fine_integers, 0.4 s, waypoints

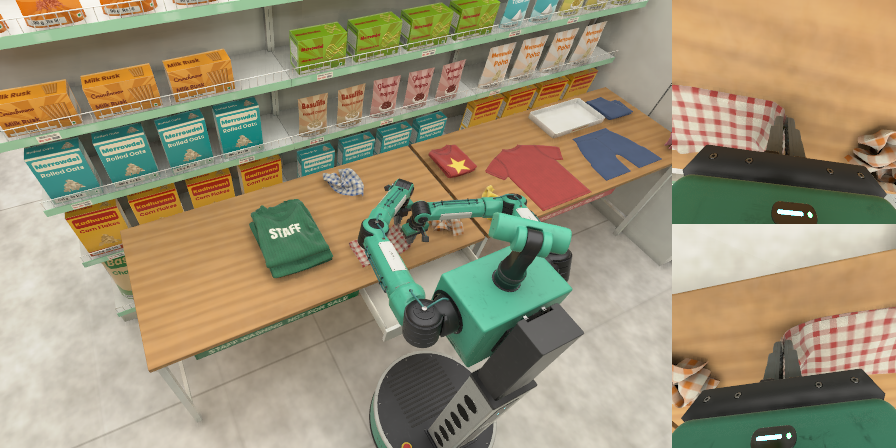R 562 -90 851, 6 0 -100, 0 100 0, 4. L 677 -93 853, -6 0 -100, 0 -100 0, 5. Base. Camera -303 758 2359, 56 -30 -77, -43 -90 4
56184,-9034,85133,36,30781,52,380,67667,-9261,85288,31373,-42,-942,477,0,0,0

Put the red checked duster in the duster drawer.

55383,-45,97232,38,30839,-23,217,67091,189,97456,31362,-45,-938,238,3,2,1
